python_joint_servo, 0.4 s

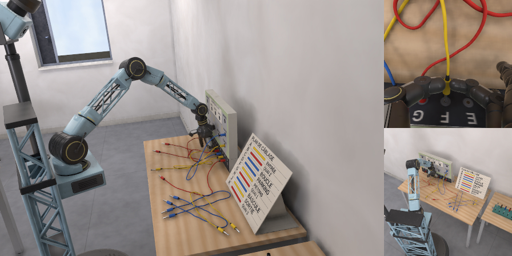R joints -17 51 -18 86 15 36 -75, 868 54 37, 17 -7 -98, 33 94 -1, 5, tips 0 -16 159, 30 94 176, 0 12 161, -30 95 176. Torso joints 471. Base. Camera -82 -1439 888, 45 81 -37, 86 -51 -7
arm.servo_j([-0.297, 0.884, -0.311, 1.495, 0.257, 0.633, -1.316])
arm.gripper.move(0.005)
arm.move_thumb(0.000, -0.016, 0.159)
arm.move_index(0.030, 0.094, 0.176)
arm.move_middle(0.000, 0.012, 0.161)
arm.move_ring(-0.030, 0.095, 0.176)
torso.move(0.471)
base.move(0.000, 0.000, 0.000)

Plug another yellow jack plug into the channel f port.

arm.servo_j([-0.282, 0.870, -0.292, 1.516, 0.245, 0.573, -1.368])
arm.gripper.move(0.000)
arm.move_thumb(0.000, -0.002, 0.150)
arm.move_middle(0.000, -0.010, 0.147)
